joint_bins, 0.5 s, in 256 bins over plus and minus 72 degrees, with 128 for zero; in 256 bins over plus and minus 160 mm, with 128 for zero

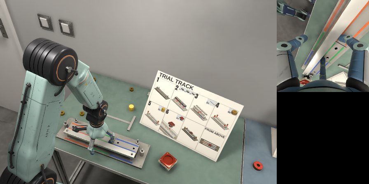R joints 8 20 137 3 20 -11, 316 -47 58, -3 1 -100, 100 -1 -3, 92, tips 0 -54 146, 47 27 146, -47 27 146. Torso joints 312. Base. Camera -196 -371 1011, 67 20 -71, 34 -94 6

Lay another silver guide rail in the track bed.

128 126 127 128 131 128 164 128 128 128 128 128 128 128 128 128 128 128 128 128
